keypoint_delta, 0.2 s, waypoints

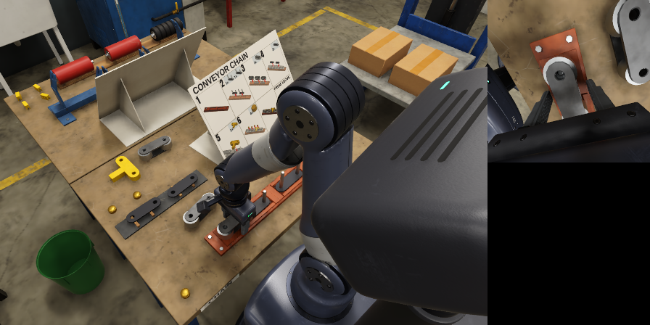R -25 822 470, 0 100 0, -69 0 72, 62. Base. Camera 858, 0 77 64, 100 0 0

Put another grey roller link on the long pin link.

R499472500501501500501501500 B500500500
